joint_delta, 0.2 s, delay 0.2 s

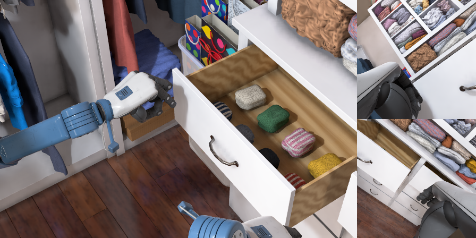R joints 49 74 -40 115 -116 73 -144, 693 -463 982, 0 0 -100, 100 0 0, 136, tips 21 -15 175, 30 148 177, 6 149 178, -18 150 173, -40 147 146. L joints 22 14 -31 115 -25 -57 41, 824 88 935, 73 0 -69, -69 0 -73, 0, tips 30 -63 114, 24 -68 177, 8 -62 106, -15 -57 94, -32 -55 85. Torso joints 310. Camera 230 -927 2156, 35 58 -74, 84 -55 -3

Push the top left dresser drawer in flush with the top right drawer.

R501499500500500501500500 L448478462428192656730500t500500500i500499500m500500500r500500500l500500500
